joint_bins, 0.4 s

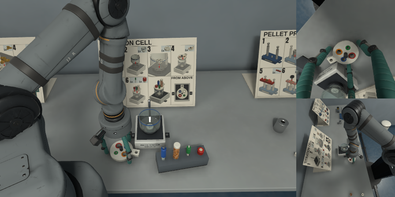R joints -29 68 61 135 5 -18 -40, 381 -76 14, 0 0 -100, -8 100 0, 97. Torso joints 906. Base. Camera -68 -196 702, 73 2 -69, 0 -100 -3

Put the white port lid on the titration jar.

128 128 128 128 128 128 128 145 128 128 128 128
